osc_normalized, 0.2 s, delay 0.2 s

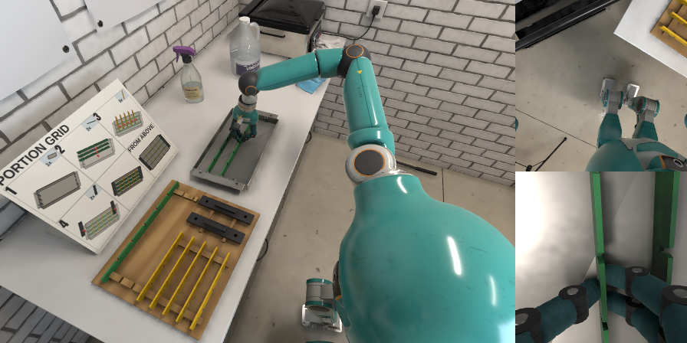R 449 -520 29, 13 -1 -99, 96 -24 13, 0, tips 0 -7 145, 12 8 146, -12 8 146. L 366 236 355, 0 0 -100, 19 -98 0, 126, tips 0 75 145, 12 -74 147, -12 -74 147. Base. Camera 332 183 730, 5 -62 -79, -99 -11 2

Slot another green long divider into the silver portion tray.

[0.005, 0.013, 0.065, 0.000, 0.000, 0.000, 0.90, 0.000, -0.026, -0.002, 0.000, 0.023, -0.002, 0.000, 0.023, -0.002, 0.000, 0.000, 0.000, 0.000, 0.000, 0.000, -1.00, 0.000, 0.000, 0.000, 0.000, 0.000, 0.000, 0.000, 0.000, 0.000, 0.000, 0.000, 0.000]
